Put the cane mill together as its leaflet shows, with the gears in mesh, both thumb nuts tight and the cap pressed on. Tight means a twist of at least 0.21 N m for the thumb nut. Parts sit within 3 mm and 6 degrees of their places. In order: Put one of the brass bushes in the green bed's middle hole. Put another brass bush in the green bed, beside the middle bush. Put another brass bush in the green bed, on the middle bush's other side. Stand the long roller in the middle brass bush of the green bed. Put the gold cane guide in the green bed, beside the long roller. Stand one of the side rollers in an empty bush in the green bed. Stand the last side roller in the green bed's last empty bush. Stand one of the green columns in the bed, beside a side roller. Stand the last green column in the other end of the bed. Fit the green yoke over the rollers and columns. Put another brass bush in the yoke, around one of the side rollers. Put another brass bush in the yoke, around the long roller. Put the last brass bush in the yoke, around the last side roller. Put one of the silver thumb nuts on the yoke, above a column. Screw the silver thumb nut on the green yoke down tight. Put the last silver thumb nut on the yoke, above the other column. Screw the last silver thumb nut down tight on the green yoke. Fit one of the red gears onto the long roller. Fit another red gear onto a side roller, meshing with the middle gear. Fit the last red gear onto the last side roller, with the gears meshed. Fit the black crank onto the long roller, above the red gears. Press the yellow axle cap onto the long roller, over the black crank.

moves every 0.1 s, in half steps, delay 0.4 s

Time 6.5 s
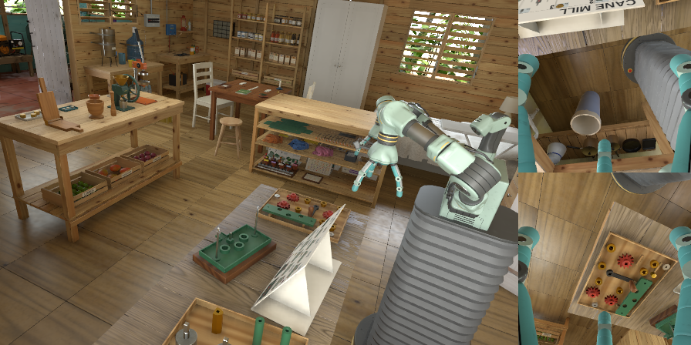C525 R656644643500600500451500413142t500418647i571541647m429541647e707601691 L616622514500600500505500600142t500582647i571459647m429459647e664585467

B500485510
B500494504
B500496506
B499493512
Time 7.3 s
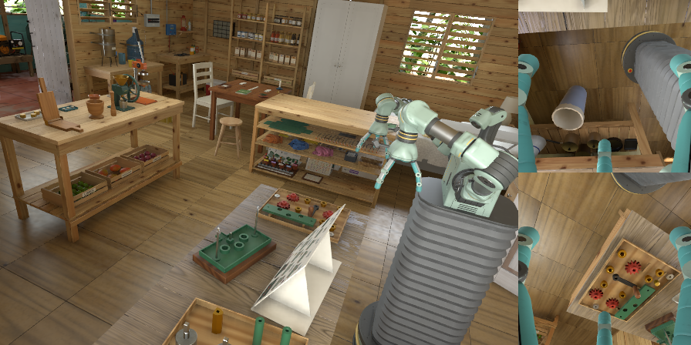C525 R658644653500600500460500409142t500418647i571541647m429541647e705601704 L631622521500600500496500600142t500582647i571459647m429459647e682585477

B499467547
B499463554
B499459559
B499455565
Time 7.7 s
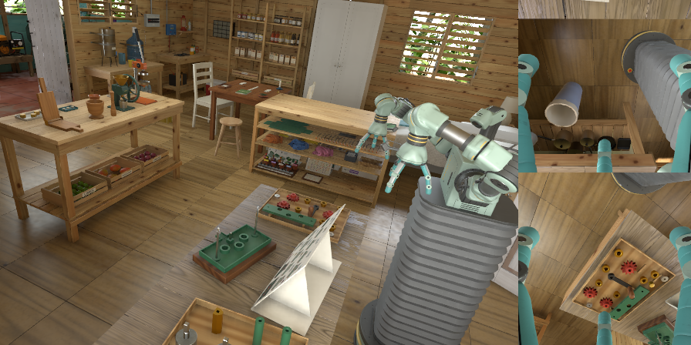C525 R657644653500600500468500405142t500418647i571541647m429541647e698601708 L642622519500600500487500599142t500582647i571459647m429459647e698585480

B499452569
B499449574
B500446578
B500444581
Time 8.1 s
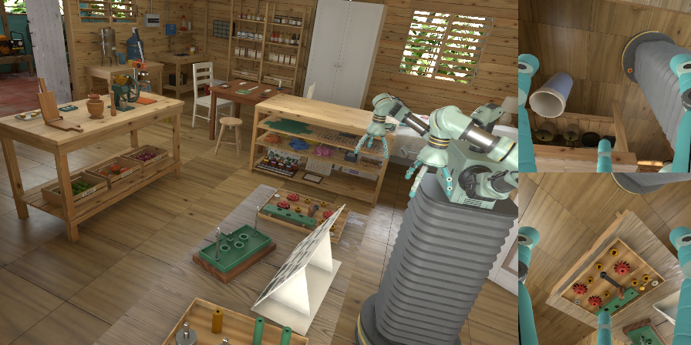C525 R654644651500600500481500402142t500418647i571541647m429541647e689601711 L657622516501600500474500596142t500582647i571459647m429459647e716585485

B500442584
B500440586
B500439588
B500439588
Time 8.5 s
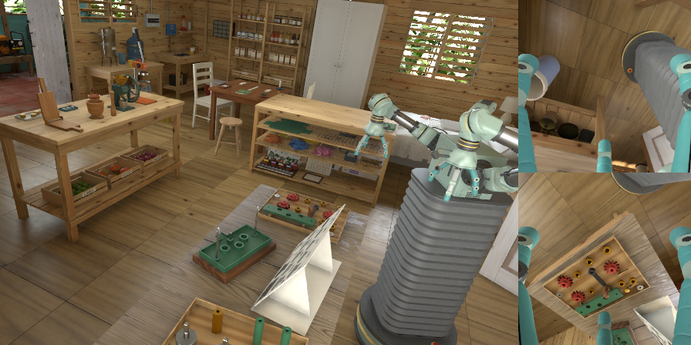C525 R651644649500600500505500400142t500418647i571541647m429541647e668601716 L686622519500600500452500587142t500582647i571459647m429459647e754585504

B500439589
B500438589
B500439588
B500440586
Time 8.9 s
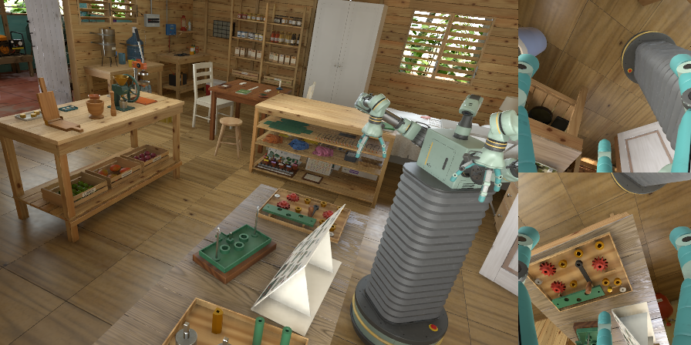C525 R648644646500600500526500403142t500418647i571541647m429541647e653601715 L710622526500600500434500575142t500582647i571459647m429459647e777585524

B500442584
B500443581
B500446578
B500448575
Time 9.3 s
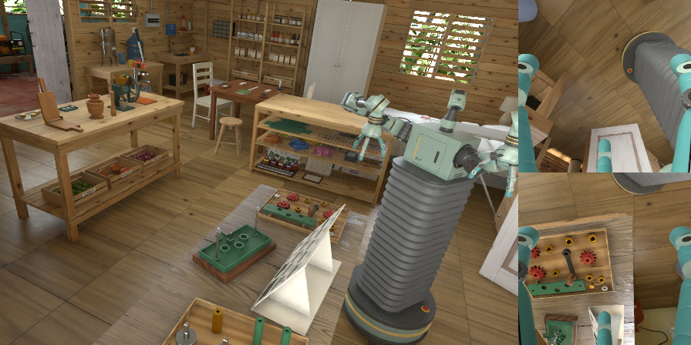C525 R646644642500600500552500415142t500418647i571541647m429541647e629601708 L740622544500600500415500553142t500582647i571459647m429459647e807585565

B499452570
B499455565
B499459560
B499462555
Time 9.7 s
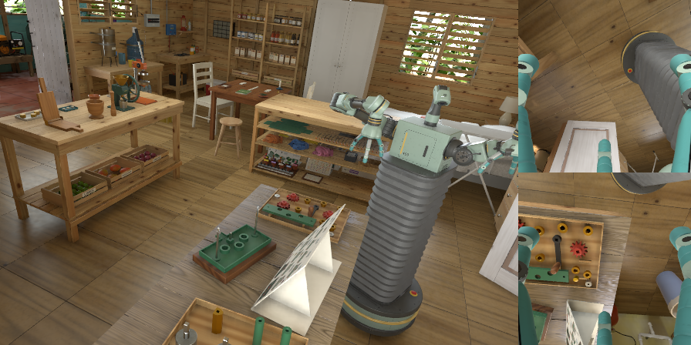C525 R645644638500600500571500429142t500418647i571541647m429541647e613601698 L758622564500600500405500532142t500582647i571459647m429459647e819585599

B499466548
B499471542
B499476535
B499481528
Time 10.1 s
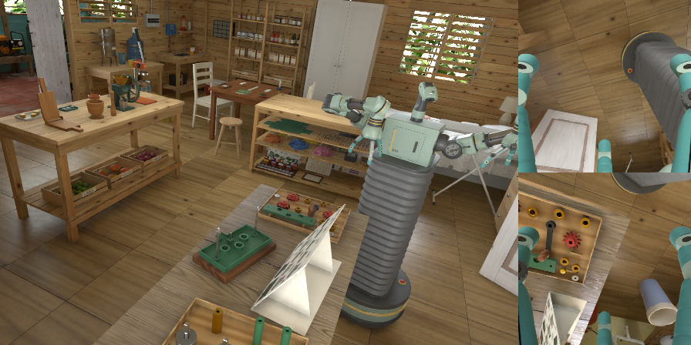C525 R645644635500600500581500442142t500418647i571541647m429541647e605601690 L769622581500600500401500516142t500582647i571459647m429459647e822585621

B499485521
B499490514
B500495507
B500497502
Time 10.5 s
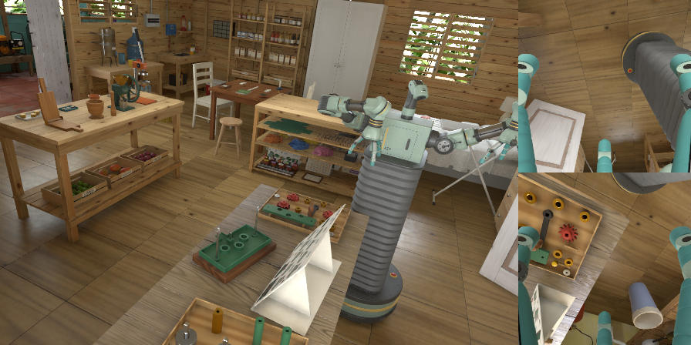C525 R645644632500600500588500452142t500418647i571541647m429541647e599601683 L774622595500600500400500504142t500582647i571459647m429459647e823585641

B500492500
B500484499
B500476500
B500468500
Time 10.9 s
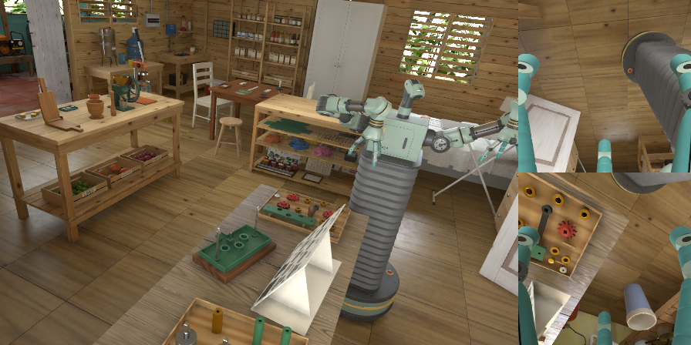C525 R645644632500600500590500456142t500418647i571541647m429541647e597601680 L776622600500600500400500499142t500582647i571459647m429459647e823585648

B500461500
B500455499
B500449500
B500443500
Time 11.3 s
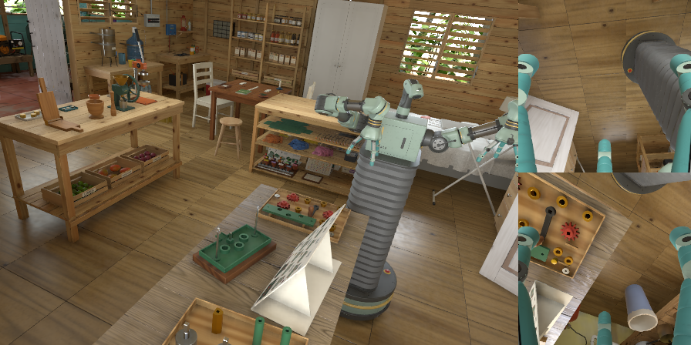C525 R641644633499600501590501456142t500418647i571541647m429541647e591601683 L773623601500600501400500499142t500582647i571459647m429459647e817585651

B500439500
B500435500
B500431500
B500428500
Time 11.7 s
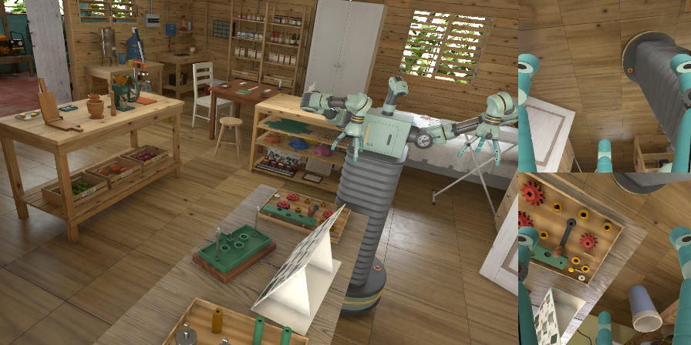C525 R624644642500600500590500456142t500418647i571541647m429541647e575601691 L755622610500600500400500499142t500582647i571459647m429459647e801585659

B500426499
B500425500
B500424500
B500425500
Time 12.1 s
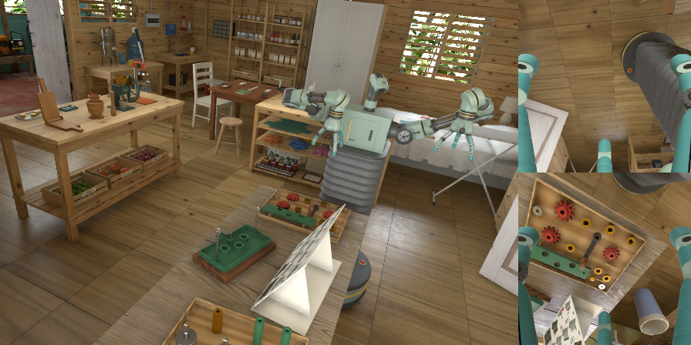C525 R600644653500600500590500456142t500418647i571541647m429541647e551601702 L731622621500600501400500499142t500582647i571459647m429459647e777585670

B500426499
B500429500
B500431500
B500435500
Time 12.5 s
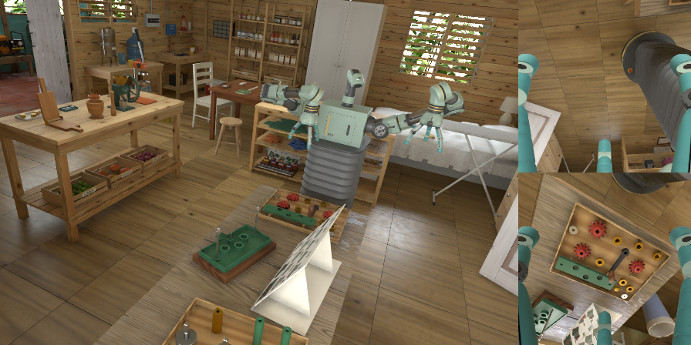C525 R572644667500600500590500456142t500418647i571541647m429541647e523601716 L703622635500600500400500499142t500582647i571459647m429459647e749585684

B500439500
B500445500
B500450500
B500456499
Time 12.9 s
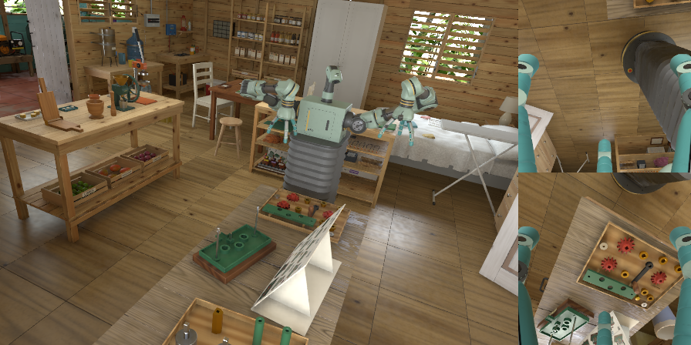C525 R545644680500600500590500456142t500418647i571541647m429541647e497601728 L676622648500600500400500499142t500582647i571459647m429459647e723585697

B500462500
B500470500
B500477500
B500485500
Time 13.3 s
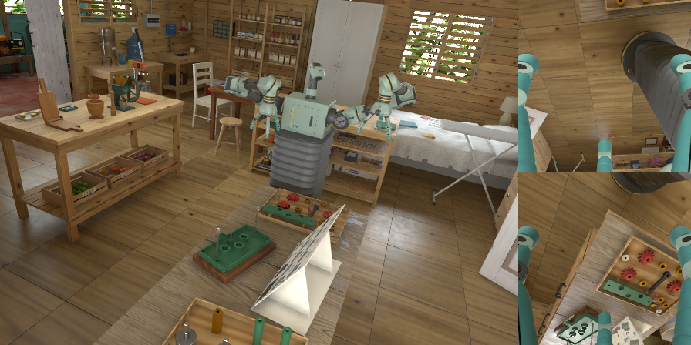C525 R524644690500600500590500456142t500418647i571541647m429541647e476601739 L655622658500600500400500499142t500582647i571459647m429459647e702585707

B500492500
B500496502
B500495507
B500490515
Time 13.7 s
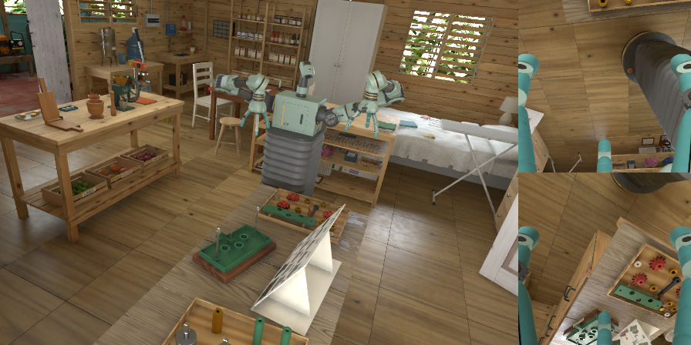C525 R511644696500600500590500456142t500418647i571541647m429541647e464601745 L642622664500600500400500499142t500582647i571459647m429459647e689585713

B500484522
B500478529
B500473536
B501468543
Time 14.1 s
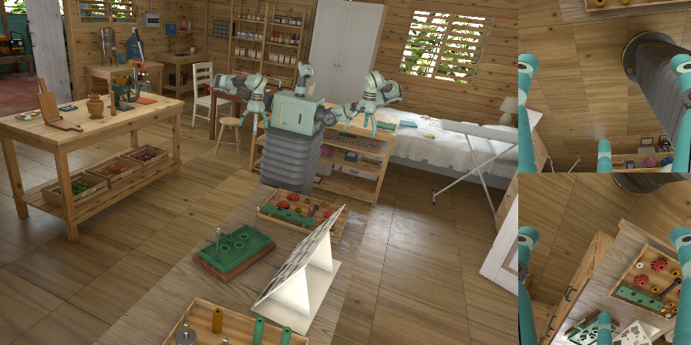C525 R511644696500600500590500457142t500418647i571541647m429541647e461601744 L643623666500600501400500498142t500582647i571459647m429459647e687585717

B501464549
B502459555
B502455561
B503451566
